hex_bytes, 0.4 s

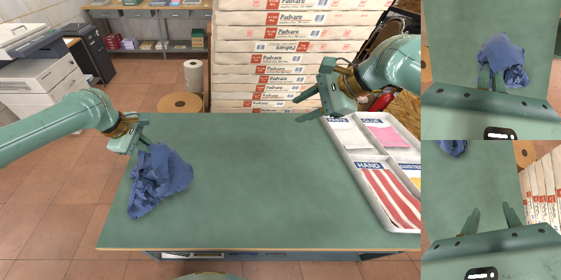R 252 302 389, -42 82 39, 0 -42 91, 50. L -190 419 344, 36 91 21, -20 29 -94, 8. Base. Head 0 48. Camera 1472, 0 74 67, 100 0 0

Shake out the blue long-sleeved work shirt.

8008008008008008008AE9606CB52592B836815F32800800800800800
